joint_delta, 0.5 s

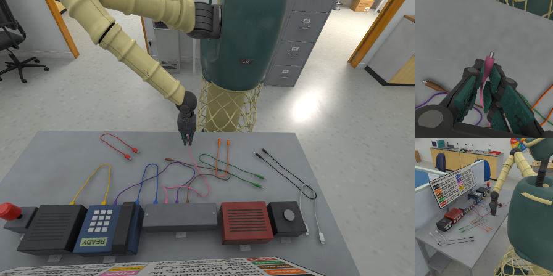R joints 127 47 19 140 -107 -44 -95, 449 -268 891, 0 1 -100, 0 100 1, 11. Torso joints 735. Base. Camera 1024 -234 1593, -64 7 -77, 3 100 6

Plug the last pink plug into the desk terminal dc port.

R590562458476593468573489 B500500500
